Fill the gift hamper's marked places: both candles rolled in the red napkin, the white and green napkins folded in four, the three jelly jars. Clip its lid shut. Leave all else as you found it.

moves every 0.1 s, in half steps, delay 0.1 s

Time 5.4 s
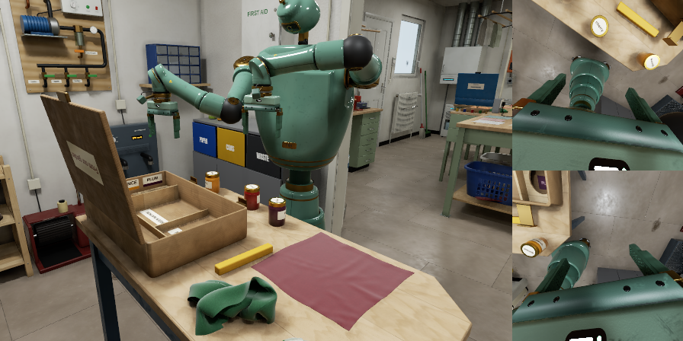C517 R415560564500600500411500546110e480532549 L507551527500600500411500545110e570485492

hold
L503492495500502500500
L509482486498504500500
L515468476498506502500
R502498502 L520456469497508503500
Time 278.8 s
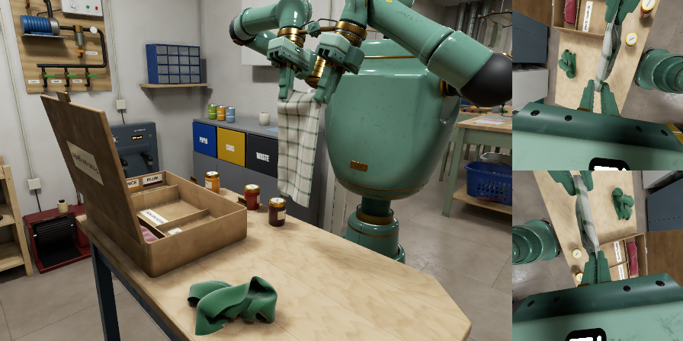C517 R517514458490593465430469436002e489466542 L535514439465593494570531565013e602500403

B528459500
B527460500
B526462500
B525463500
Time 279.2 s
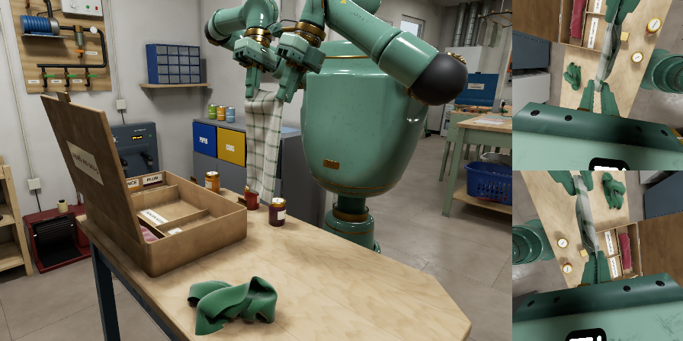C517 R496514463490593465430469436002e469466546 L515514444465594494570530565013e582500408

B524465500
B522468500
B520471500
B518474500
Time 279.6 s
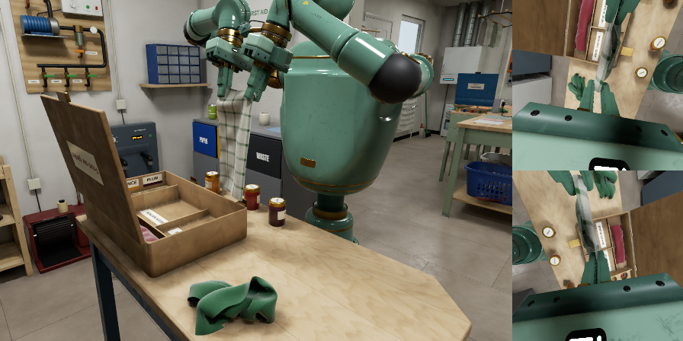C517 R479514467490593465430469436002e451466550 L497514448465594494570530565013e564500412

B515478500
B512483500
B509487500
B506491500
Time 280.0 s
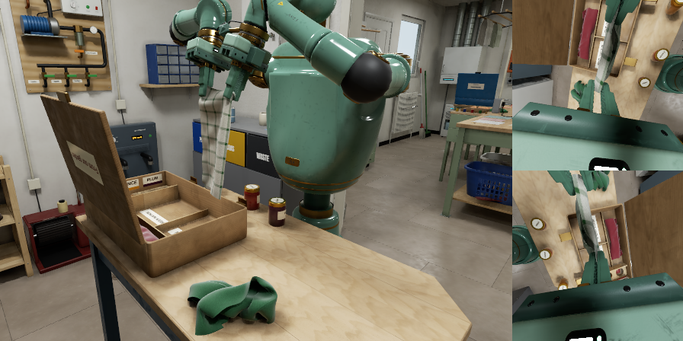C517 R468514470490593465430469436002e440466553 L486514451465594494570530565013e553500414

hold
hold
hold
hold
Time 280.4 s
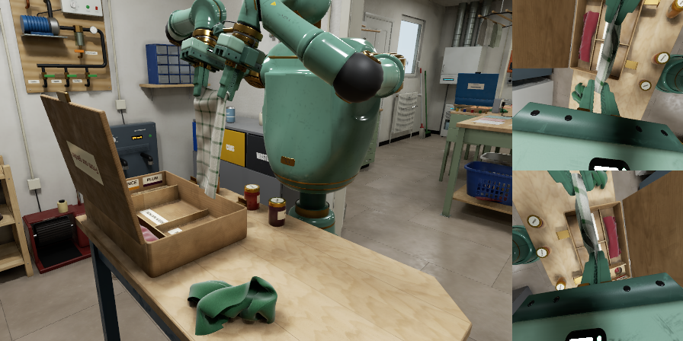C517 R465514470490593465430469436002e437466553 L484514451465594494570530565013e550500415

hold
hold
hold
hold
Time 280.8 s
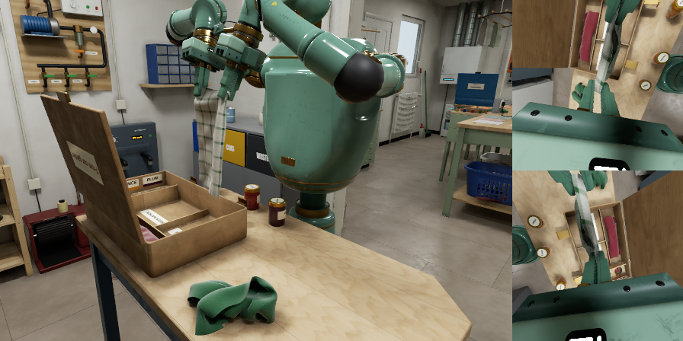C517 R465514470490593465430469436002e437466553 L484514451465594494570530565013e550500415

hold
hold
hold
hold
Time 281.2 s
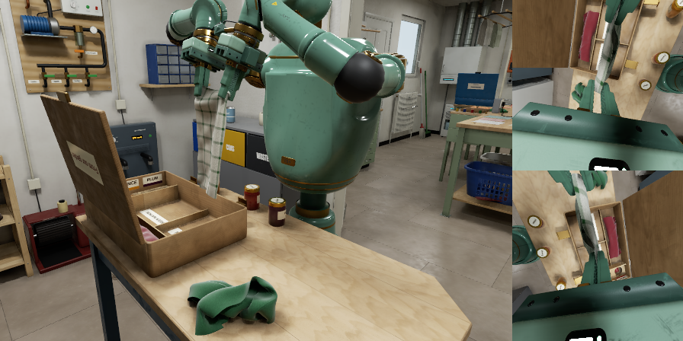C517 R465514470490593465430469436002e437466553 L484514451465594494570530565013e551500415

hold
hold
hold
hold
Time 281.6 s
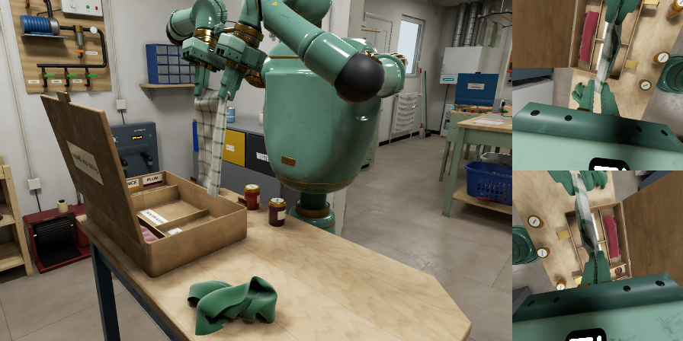C517 R466514470490593465430469436002e437466553 L484514451465593494570530565013e551500415

hold
hold
hold
R500506502 L500504502
R500512502502500498500 L500512502502500498500
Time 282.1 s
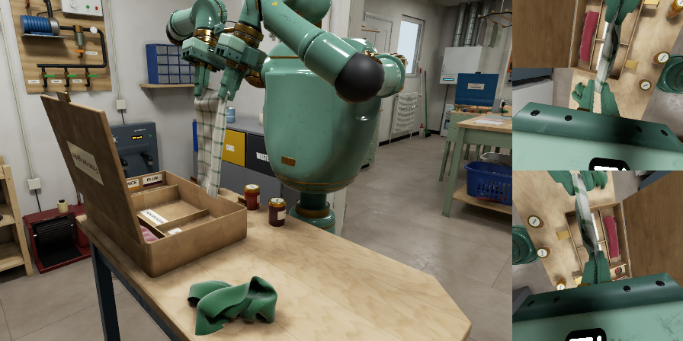C517 R466514470490593465430469436002e437466553 L484514451465594494570530565013e551500415

R500520502503500497500 L500520502503500495500
R500524502505500497500 L500524500503500495500
R500530502505500495500 L500530500503500495500
R500534502505500495500 L500534502503500495500
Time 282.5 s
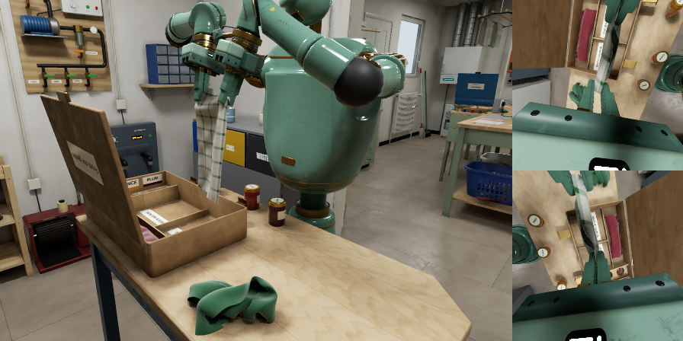C517 R465518470492594467430471435002e437468553 L484518451467594495571528565013e550502415

R500536502505500495500 L500538502505500495500
R500538502505500495500 L500538502505498495500
R498536502505500495500 L500536502505498495500e501532504
R498536502505500495500 L501536504503500493500e497532507
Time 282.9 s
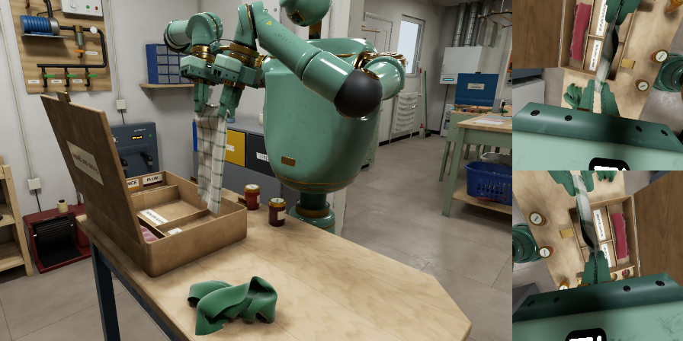C517 R465526470496596471428477434002e435473551 L484526451471596498571523566013e551508416

R498532502505500497500 L500532502503500495500
R500528502505500497500 L500528502503500495500
R502520502 L500520502
R501516504502500498500 L500514502502500498500
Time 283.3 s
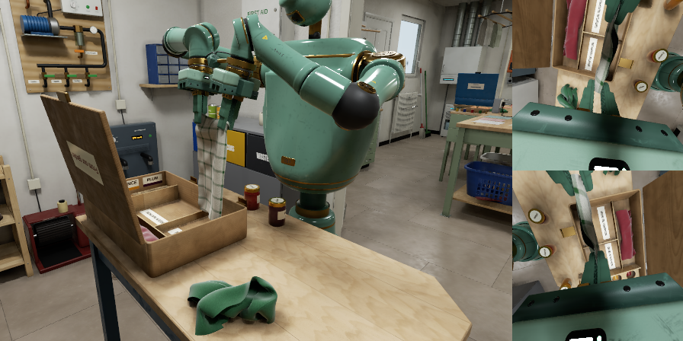C517 R465533471499597474428481433002e434477550 L483533452475597501572518567013e551514417

L500508502
R500502502
hold
L502498500
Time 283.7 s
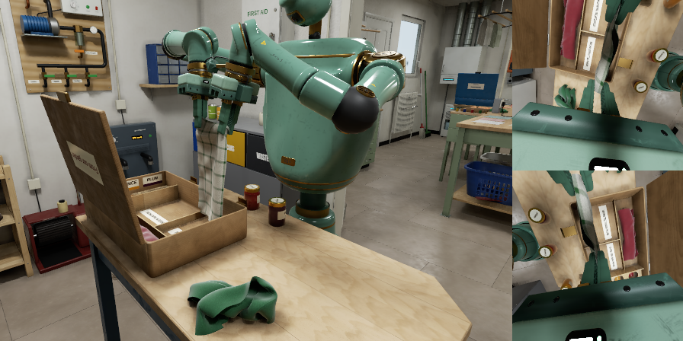C517 R465535471500597475428482433002e434478550 L483535452476597502572517567013e551515417

hold
hold
hold
hold
hold
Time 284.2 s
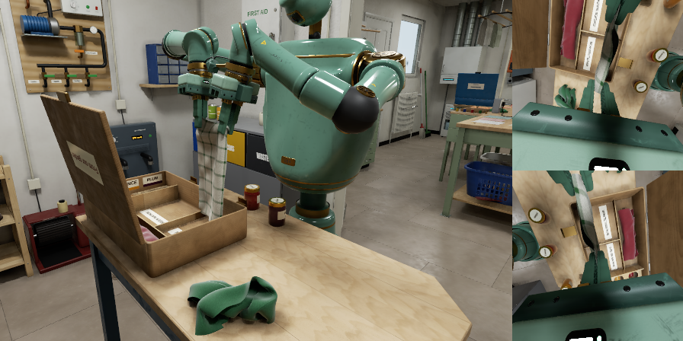C517 R465535471500597475428482433002e434478550 L483535452476597501572517567013e551515417

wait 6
R502500502502500500500 L505500503
R503502503 L508502506
R505504505 L512504510502500498500
R505504505502500500500 L513504513
R505506505 L516506515502500498500
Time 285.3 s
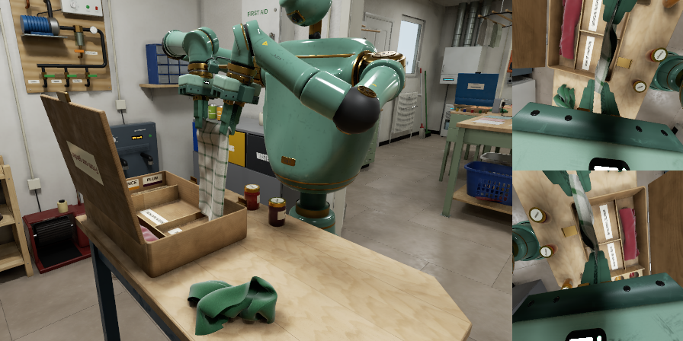C517 R466535471500597476428483433002e434478550 L485535453476597502572516567013e551515417

R505508505502502498500 L515508513502500498500
R505510505503502497500 L513508511502500498500
R503508503 L510508510502500498500
R502508502 L508510506502500498500
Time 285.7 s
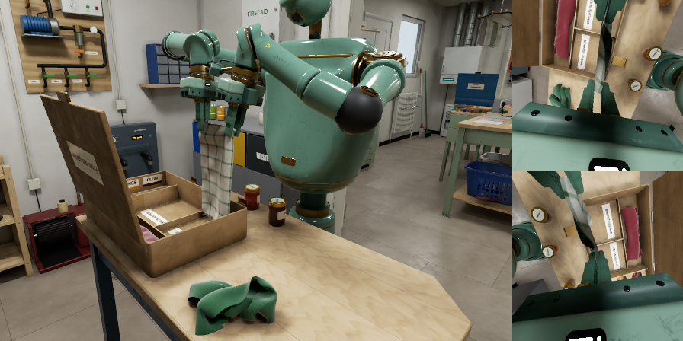C517 R467537472501597477427485433002e434479550 L487537456478597503572515568013e552515416

R502508502 L505510503
R503510503 L502510502
R503510503 L500510500e501518504
R500512502 L500512500
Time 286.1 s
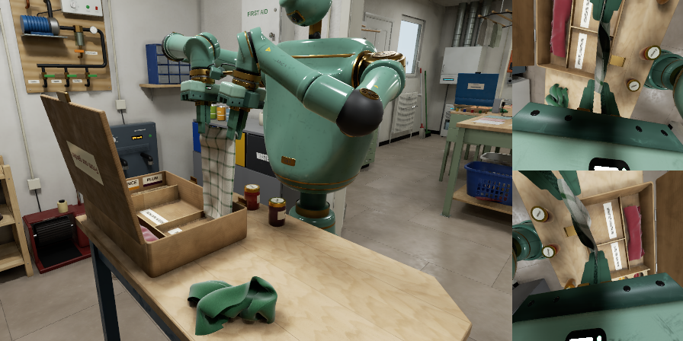C517 R467539472501598478427486433002e434480549 L488539457479598503572513568013e553517416

R498512500 L500512498
R495514497 L497514495
R493516495 L492514490
R492516492 L487514487
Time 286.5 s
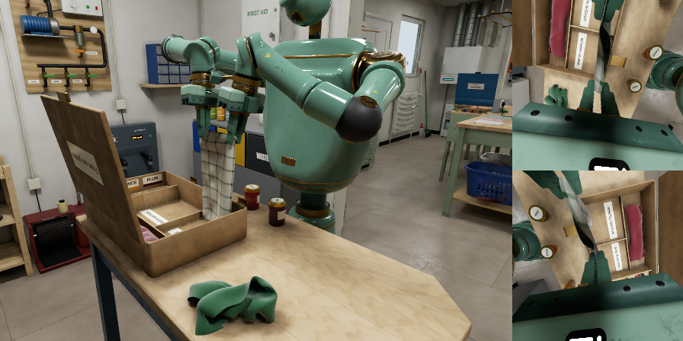C517 R467542472501598478427486433002e433482549 L488542456479598504572513568013e553520417

R490514490500500500500 L484514485
R490514490 L484514485
R488514490 L484514485
R487514489500500500500 L482514485
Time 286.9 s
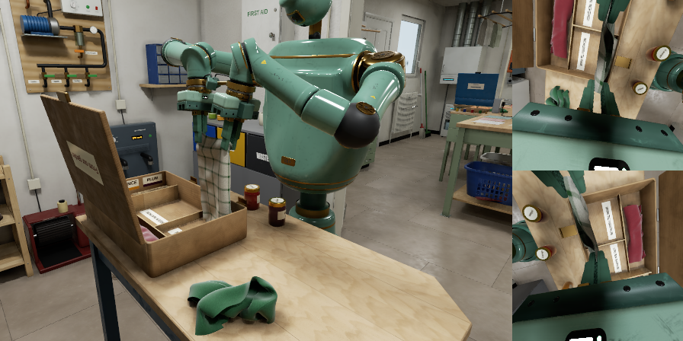C517 R465545470502598478427486433002e433484548 L484545453479598504572513568013e552523419

R485514489 L482514484
R485514489 L482514484e495522513
R485512487 L484514483
R487514487 L484514485
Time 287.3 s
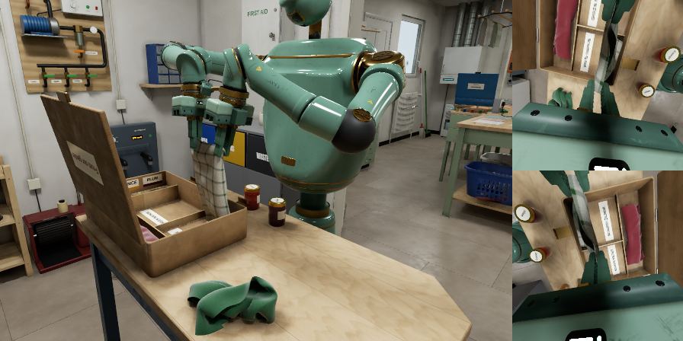C517 R461548468502598478427486433002e433487547 L481548449479598504572513568013e551527421

R487516489 L484516485
R487516489498500502500 L482516485498500502500
R487516487 L482516485
R487518487 L484516485498500502500
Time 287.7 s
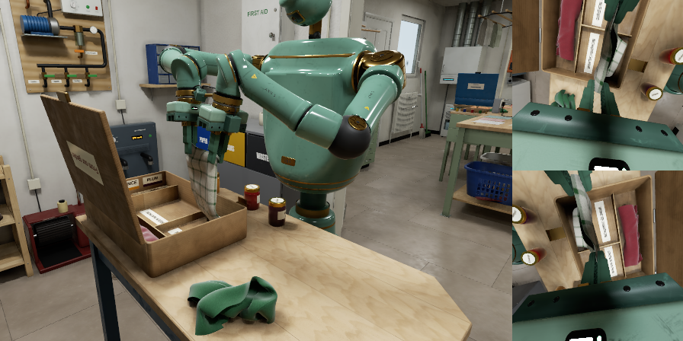C517 R458552465501598478427486433002e433490545 L477552446478598503572514568013e550530423

R485516487 L484516485
R485516487498500502500 L484518485
R485518489 L485518487498500502500e493522516
R485518489 L487516487e495522515
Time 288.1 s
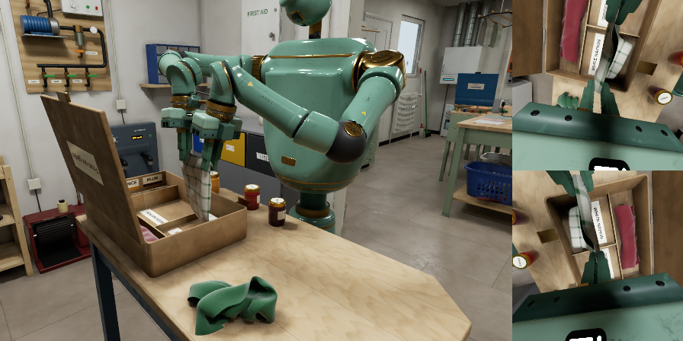C517 R455555462500597477427485433002e434493543 L473556443478597503572514567013e549534426

R485518487498500500500 L487518487
R486516485 L487516487498500500500
R487518487498500502500 L487518487
R485516487 L487516487497500503500
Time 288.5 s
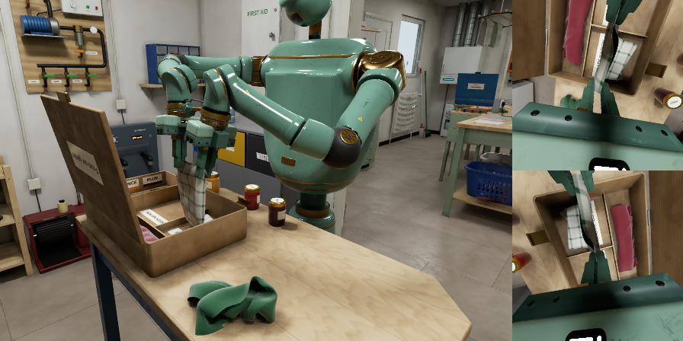C517 R452559459500597477427484433002e434496542 L470560440477597502572515567013e548537429

R485518489498500502500 L485518487
R485516489 L485516487
R487518487497500503500 L486516485498498502500
R487518487 L487516487497498505500
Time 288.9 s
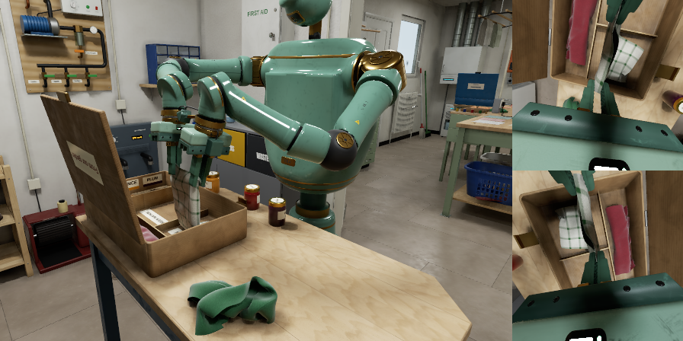C517 R449563456499597476428482433002e435499540 L467564437476597501572517567013e546539431

R485516487498500502500 L487518487
R485514487498500502500 L485516487497500503500
R485516489497502503500 L485516487
R485518489 L485516489498500502500
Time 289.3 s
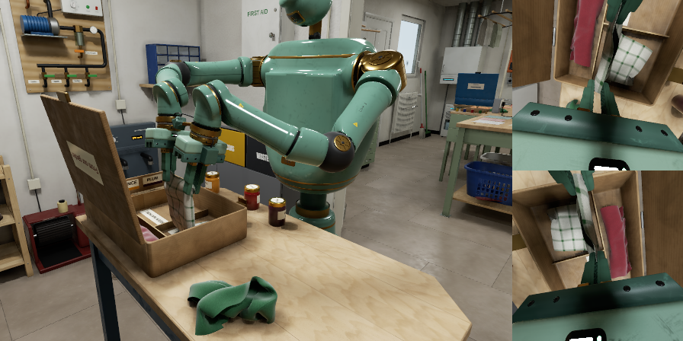C517 R446567453497597474428480433002e436502538 L464567434474597500572520567013e546540433

R485516487498500502500 L487516489498500502500
R487516487498500502500 L487516487497500503500
R487516487497500503500 L487518487497500503500
R488516490 L487516489
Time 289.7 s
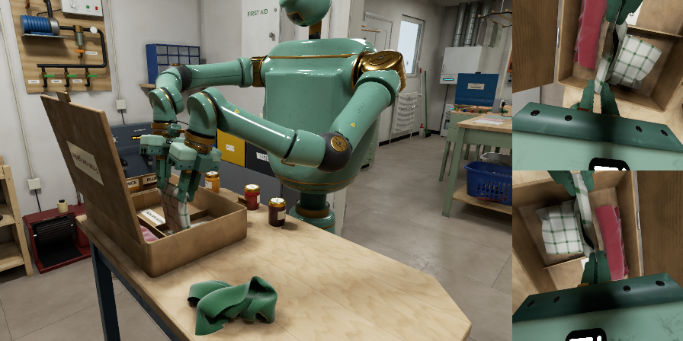C517 R442571450496596473428478434002e437506536 L460572431473596498571522567013e544541435

R490514492498500502500 L490512490498500502500
R492510492 L492508494
R494506493498500502500 L497506495498500502500
hold
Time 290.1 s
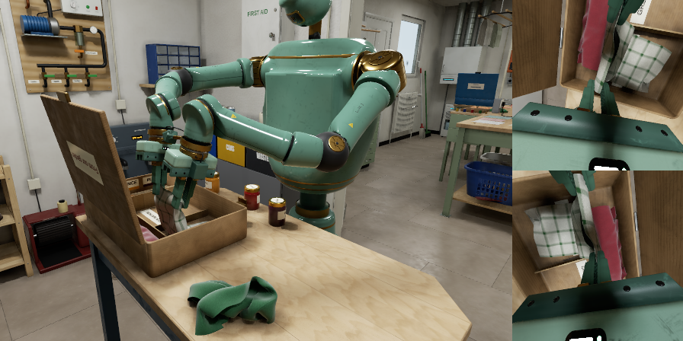C517 R440574448495596472428477434002e438507535 L458574429472596497571523566013e543541435

L500500500
hold
hold
hold
R495502497 L497502497
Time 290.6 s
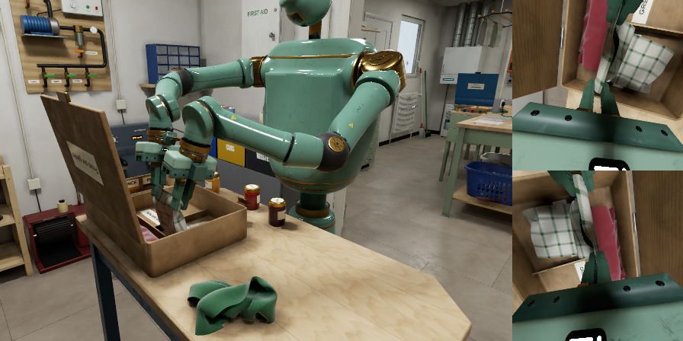C517 R440574448494596471428476434002e438508535 L458575428471596497571524566013e544541435

R492504492 L494504491
R489508486498500502500 L491506488498500502500
R486510483497500503500 L490508484497500505500
R483512479497500503500 L487510480497500505500
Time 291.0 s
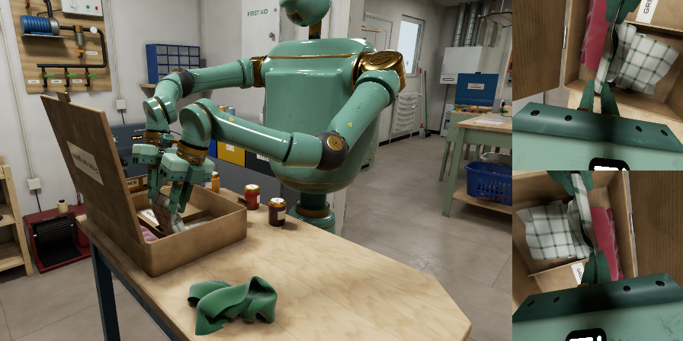C517 R438576445494595471429475434002e439509533 L456576426470595496571525566013e543541436

R480512476495500505500 L483512479497500503500
R478512476 L481512480495500503500
R479512478495500505500 L483512479495500505500
R479510480495500505500 L483510481495498505500
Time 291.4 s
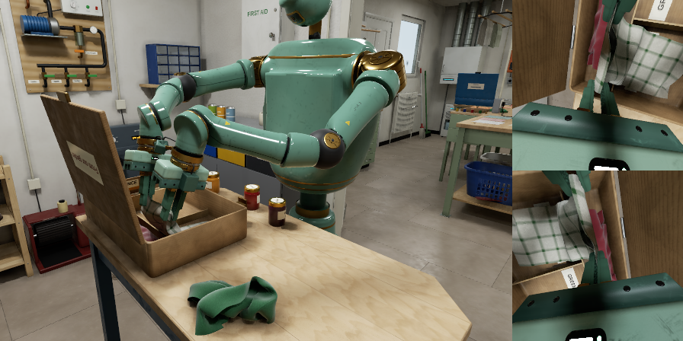C517 R434579440492594468429472435002e442511530 L453579422468595494570528565013e541539436

R480510482495500505500 L482510482495498505500
R480508484497500505500 L482508485497500505500
R483508487497500505500 L485506487497500505500
R487504489 L490504490497500503500
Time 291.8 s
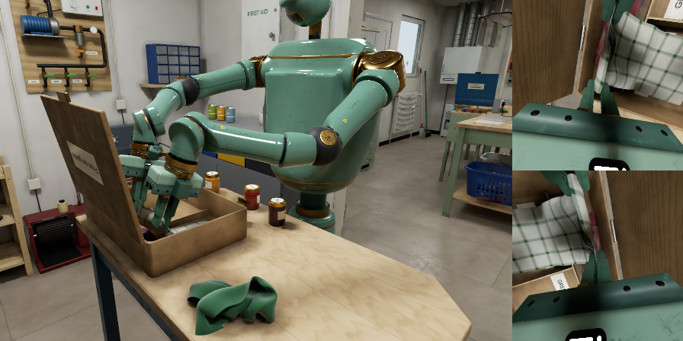C517 R430581437489593466430468436002e445514526 L449581418465593492569532565013e539538437

R492502492497500503500 L494502493
hold
L500500500
R500500500
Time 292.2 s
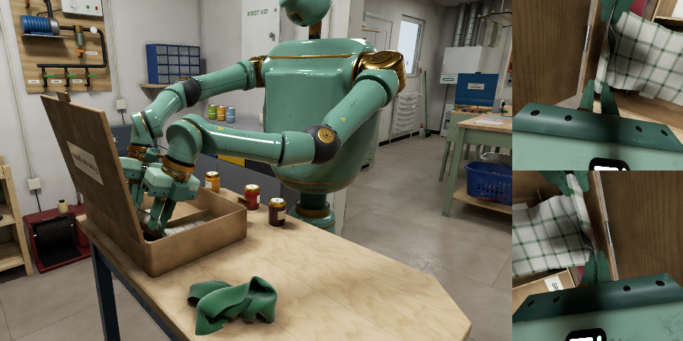C517 R428581435488592464431466436002e446515525 L448582417464593490569533564013e538537437

hold
hold
R505494505 L505494503
R508490508 L507490505498500500500
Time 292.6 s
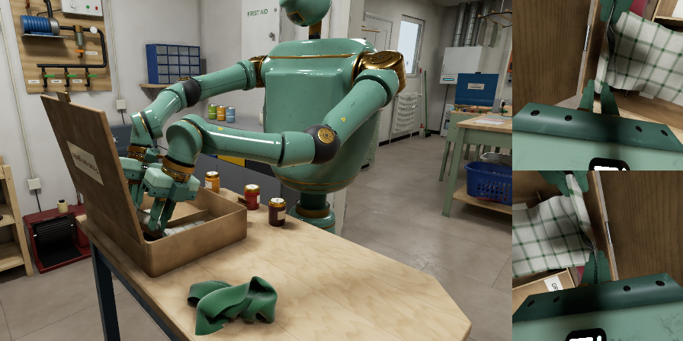C517 R428582435488592464431466436002e446515525 L448582417464593490569533564013e538537437

R510486510 L510486508498500498500
R515482513498500498500e483482516 L512482510497498497500
R518480516 L515480511495498497500
R520480518497500497500 L518480515495498497500
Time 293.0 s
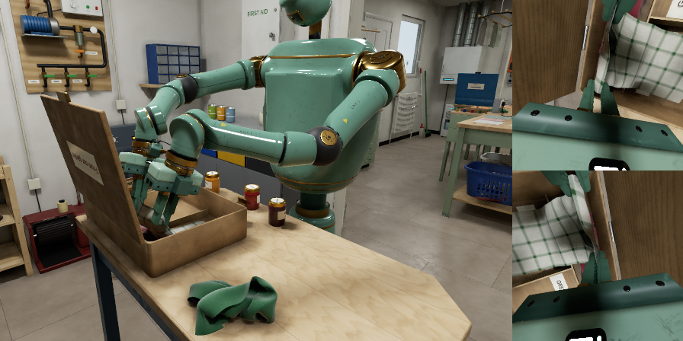C517 R431579437488592463431465437002e444513528 L450579419465593488569534564013e539538437

R522482518 L518482516497498497500
R522484518498498498500 L520484516497498497500
R521490520498498498500 L520490516495498497500e507514505
R523494519 L520494516495498497500
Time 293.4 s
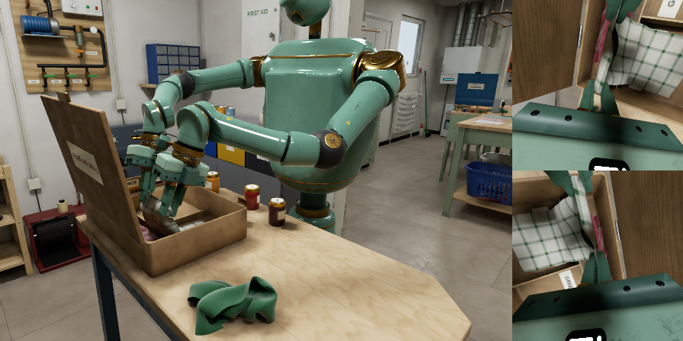C517 R435575441489592461431465437002e440510533 L454575422467593485568534564013e542540436

R523496519 L520496518
R523498519498500500500 L522500518
R523498519 L521500520498500500500
R521500520 L521500522
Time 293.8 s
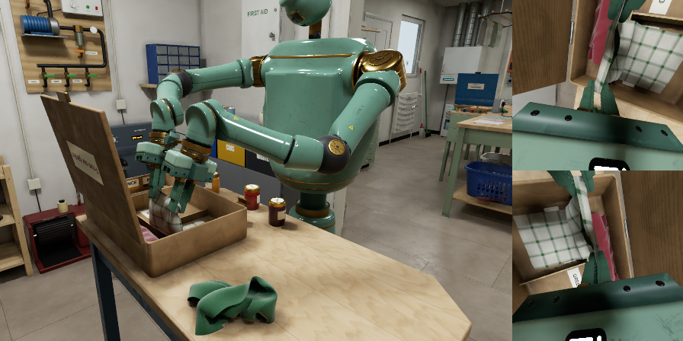C517 R440575445490591460431465437002e437509537 L458575425468593483568535564013e544543437

R521500520498500502500 L521500520
R523502519 L521500520500502502500
R523502519 L521502520498500502500
R523502519 L523502519
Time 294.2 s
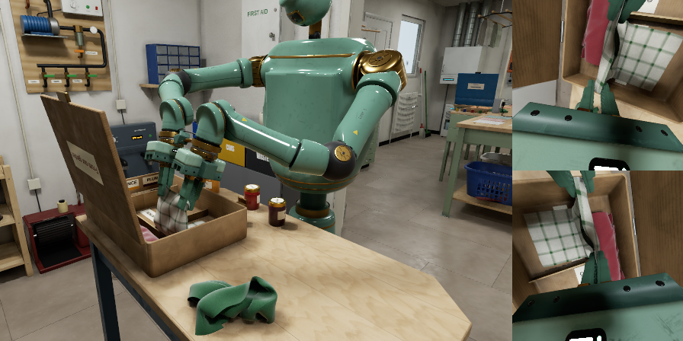C517 R444575449489591459431463438002e436509540 L462575430467593482568537563013e548547437

R521502520498498502500 L523504519498500500500
R521504520497498503500 L521504520498500502500
R521508520497500503500 L520508518498500502500
R520512518 L520510518497500503500
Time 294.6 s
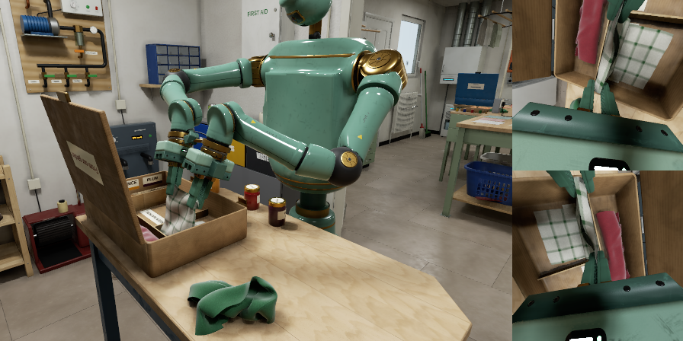C517 R448576453488590458432461438002e434509543 L466576434465592481567539563013e552550437

R520514518498500502500 L520514518
R521516520499500504500 L518514518498500502500
R520516518497500505500 L518516516498500502500
R520516516e497506507 L518516516497500503500
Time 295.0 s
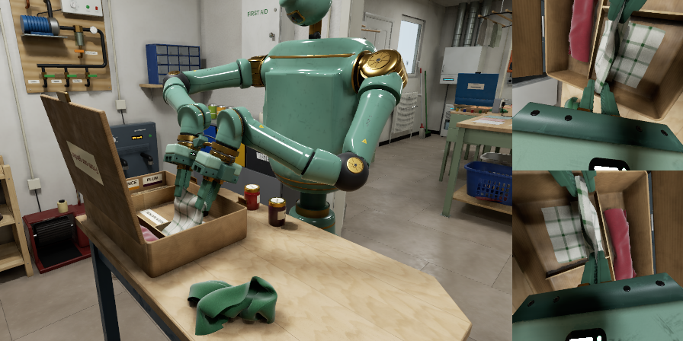C517 R452579457485589457433459438002e434511545 L470579437464591479566541562013e557553438

R518516516498500502500e499506504 L520518516
R516518517498500502500e499510506 L518518516498500502500
R516520517 L518520515
R516522515498500502500 L516522515498500502500
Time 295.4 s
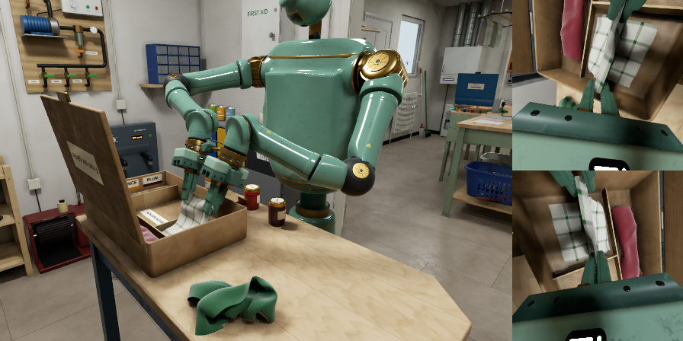C517 R456583460484588455434457439002e434513547 L474583441462590477566543562013e561557439

R515522513497500503500 L515522513
R515522511 L513520513498500502500
R513522511 L513522511
R510522510 L510522510498500500500
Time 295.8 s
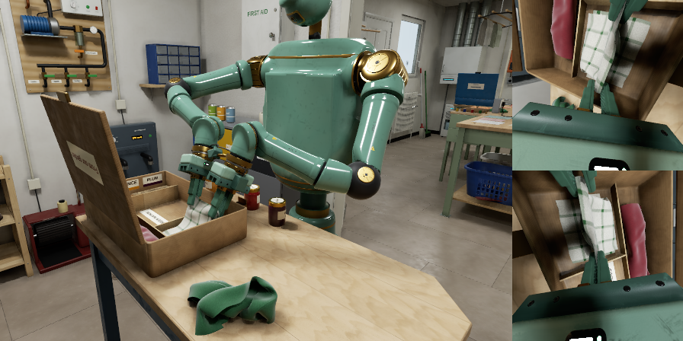C517 R459588463483587454434455440002e434516548 L477588443461589476565545561013e565559440

R510522510 L510522510
R508522508 L510520508
R508518506498500502500 L508518506
R505516505 L505516505
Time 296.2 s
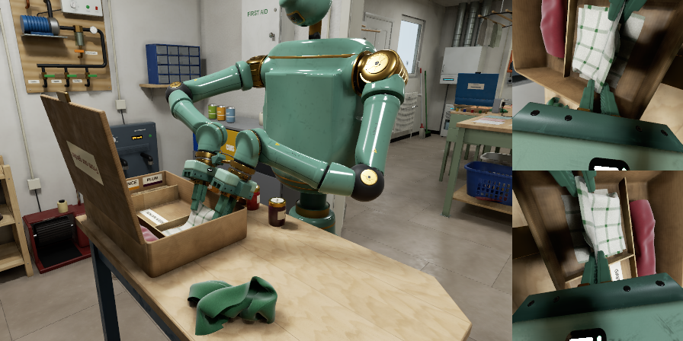C517 R461592465483587454434455440002e435520548 L479592445461589476565545561013e568561441

R503512505 L505514505
R503508503 L503510503
hold
hold
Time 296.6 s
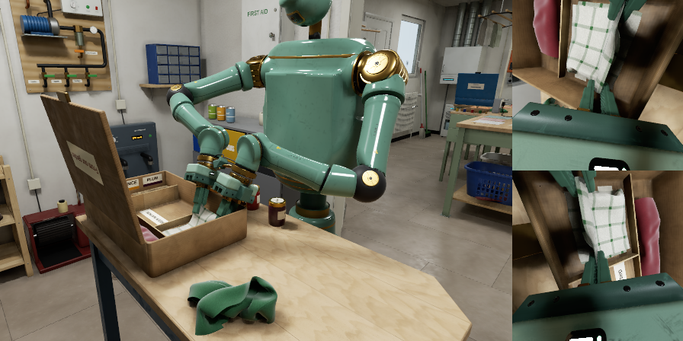C517 R462595465482587453434454440002e435522549 L479595446461589476565545561013e569562441

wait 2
R498496500 L500494500
R498490498 L498490498
R495484497 L497484497
R493480497500500498500 L495480495
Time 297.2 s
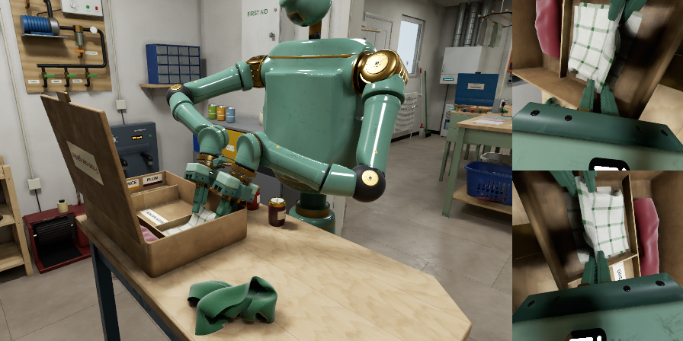C517 R461593465482587453435454440002e435521549 L479593445461589476565545561013e569561441

R489476496 L493478495
R488472492 L490476492
R488472490502500500500 L489474488
R485472489502500500500 L487472487502500500500
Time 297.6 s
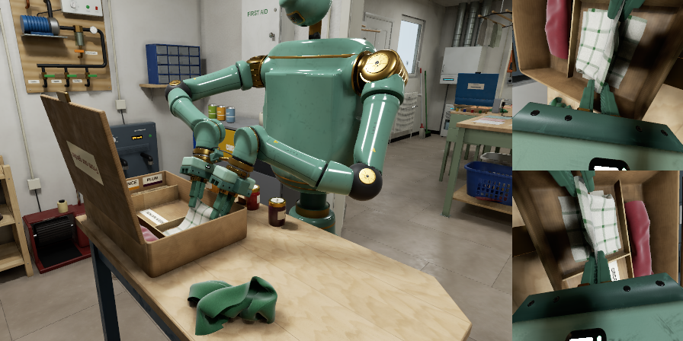C517 R459589464483587453434455440002e434518549 L477589444461589476565545561013e567560441

R485472487502500498500 L487472487502500498500
R482472485502500498500 L484472485502500498500
R482474484503500497500 L482474484503500497500
R482474482 L482474482
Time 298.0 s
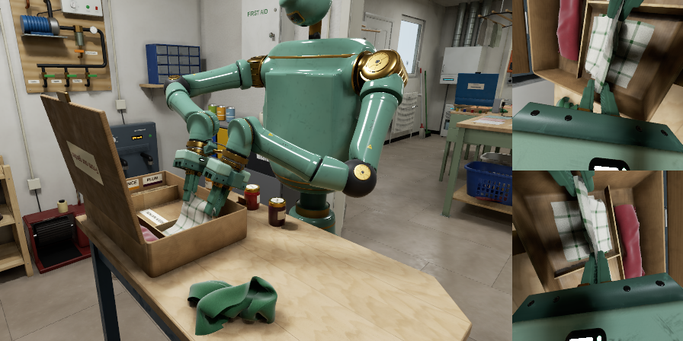C517 R456583461485588455433457439002e433514548 L474583441462590477566543562013e562558439

R479476480502500498500 L481476480502500498500
R477480481502500498500 L479478480502500498500
R477480481503500497500 L479480480503500497500
R477482479503500497500 L479480478503500497500
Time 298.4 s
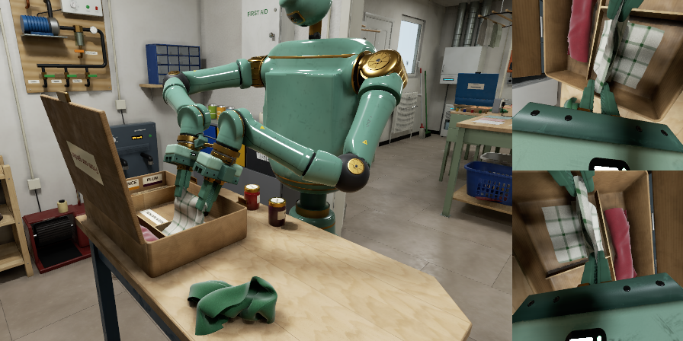C517 R451579457487589456433459438002e433511546 L470579437464591479567541562013e557554438

R477482479503500497500 L477482479503500497500
R477486479503500497500e505484485 L477486479503500495500
R475492479 L477492479
R474496477502500498500 L476496477502500498500
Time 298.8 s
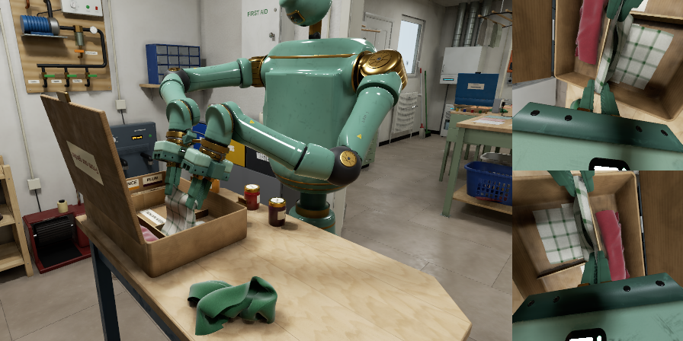C517 R446576452489590459432463437002e434508543 L465576432466592482568537563013e552550437

R474500477502500498500 L474500477
R472500477502500498500 L474500475502500498500
R477502481503500497500 L479500480
R484502485 L484500485502500500500
